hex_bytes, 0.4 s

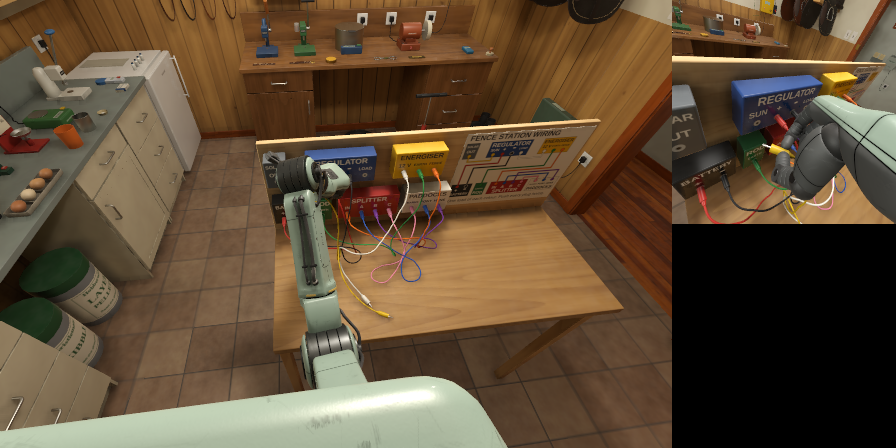R -42 571 622, -20 94 29, 73 -6 68, 0, tips 23 42 129, 25 67 131, 8 54 77, -14 51 69. Base. Head 83 48. Camera 847, 0 74 67, 100 0 0

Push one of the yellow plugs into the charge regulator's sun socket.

82E82783D5C97D1A10FFF80080C7FA80F7E67F1800800800800800800800800800800800
